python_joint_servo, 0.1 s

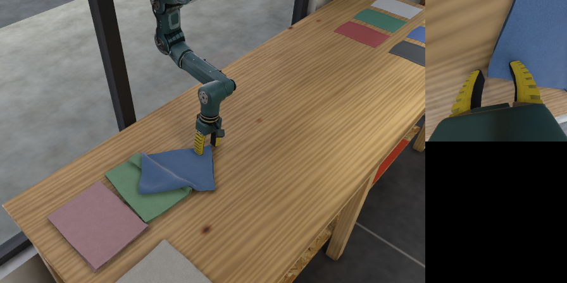R joints 6 -56 41 101 -6 -86 1, 140 -98 21, -2 -10 -99, -11 -99 10, 54. Torso joints 493. Base. Camera 831 -818 1026, -48 53 -70, 74 67 -1
arm.servo_j([0.104, -0.979, 0.717, 1.758, -0.099, -1.509, 0.015])
arm.gripper.move(0.054)
torso.move(0.493)
base.move(0.000, 0.000, 0.000)

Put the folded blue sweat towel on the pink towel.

arm.servo_j([0.125, -0.962, 0.698, 1.730, -0.100, -1.467, 0.003])
arm.gripper.move(0.040)
